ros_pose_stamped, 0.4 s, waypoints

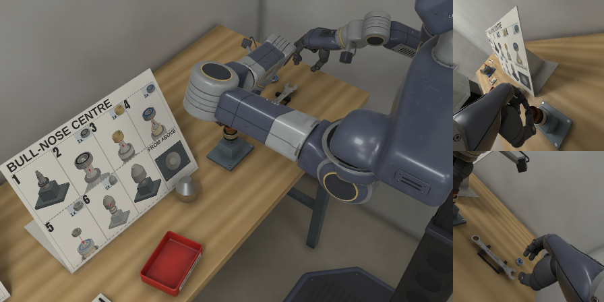R 429 -239 152, 28 -3 -96, 95 17 27, 33, tips 15 23 125, 24 71 126, 6 70 125, -10 40 66, -21 40 59. L 474 53 118, 0 0 -100, -44 -90 0, 5, tips 17 -32 107, 18 -59 109, 6 -45 63, -10 -42 56, -22 -42 51. Base. Camera -100 815 1077, 41 -53 -75, -79 -61 0
right_pose: {position: {x: 0.4287, y: -0.2386, z: 0.1523}, orientation: {x: 0.638, y: 0.757, z: 0.080, w: 0.115}}
right_gripper: {position: 0.0328}
right_thumb: {thumb_x: 0.0152, thumb_y: 0.0225, thumb_z: 0.1250}
right_index: {index_x: 0.0242, index_y: 0.0706, index_z: 0.1256}
right_middle: {middle_x: 0.0061, middle_y: 0.0700, middle_z: 0.1254}
right_ring: {ring_x: -0.0097, ring_y: 0.0400, ring_z: 0.0658}
right_little: {little_x: -0.0212, little_y: 0.0396, little_z: 0.0591}
left_pose: {position: {x: 0.4735, y: 0.0531, z: 0.1180}, orientation: {x: 0.974, y: -0.228, z: 0.001, w: 0.000}}
left_gripper: {position: 0.0045}
left_thumb: {thumb_x: 0.0165, thumb_y: -0.0325, thumb_z: 0.1072}
left_index: {index_x: 0.0181, index_y: -0.0594, index_z: 0.1094}
left_middle: {middle_x: 0.0065, middle_y: -0.0446, middle_z: 0.0627}
left_ring: {ring_x: -0.0099, ring_y: -0.0419, ring_z: 0.0561}
left_little: {little_x: -0.0219, little_y: -0.0415, little_z: 0.0507}
base: {forward: 0.0000, left: 0.0000, turn_left: 0.000}

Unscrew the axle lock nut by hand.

right_pose: {position: {x: 0.4288, y: -0.2384, z: 0.1525}, orientation: {x: 0.638, y: 0.757, z: 0.080, w: 0.115}}
right_gripper: {position: 0.0332}
right_thumb: {thumb_x: 0.0154, thumb_y: 0.0226, thumb_z: 0.1250}
right_middle: {middle_x: 0.0061, middle_y: 0.0697, middle_z: 0.1254}
right_ring: {ring_x: -0.0098, ring_y: 0.0399, ring_z: 0.0658}
right_little: {little_x: -0.0218, little_y: 0.0397, little_z: 0.0591}
left_pose: {position: {x: 0.4704, y: 0.0507, z: 0.1160}, orientation: {x: 1.000, y: 0.011, z: -0.001, w: 0.000}}
left_gripper: {position: 0.0000}
left_thumb: {thumb_x: 0.0207, thumb_y: -0.0538, thumb_z: 0.0921}
left_index: {index_x: 0.0242, index_y: -0.0344, index_z: 0.0912}
left_middle: {middle_x: 0.0065, middle_y: -0.0446, middle_z: 0.0626}
left_ring: {ring_x: -0.0100, ring_y: -0.0421, ring_z: 0.0560}
left_little: {little_x: -0.0215, little_y: -0.0415, little_z: 0.0506}
base: {forward: 0.0008, left: 0.0001, turn_left: 0.000}
